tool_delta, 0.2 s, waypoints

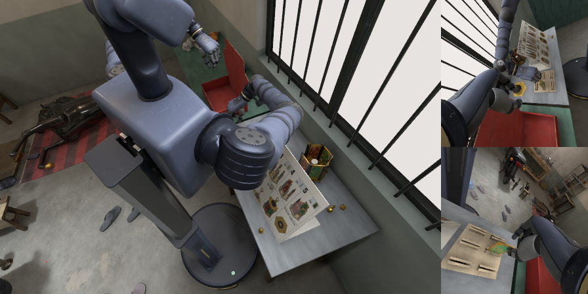R -31 776 742, -7 100 -2, -98 -7 -21, 10, tips 15 29 125, 15 65 125, 6 44 74, -10 40 66, -21 39 60. L -118 546 885, 5 100 -4, -74 7 67, 7, tips 16 -31 125, 16 -62 126, 7 -44 74, -10 -40 66, -21 -39 60. Base. Camera 1733, -11 79 60, 99 14 0

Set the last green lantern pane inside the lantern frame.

R500498525500500500499t499500500i500500500m500500500r500500500l500500500 L499499500500500501499t500501500i501499500m500500499r500499499l501500499 B500500500
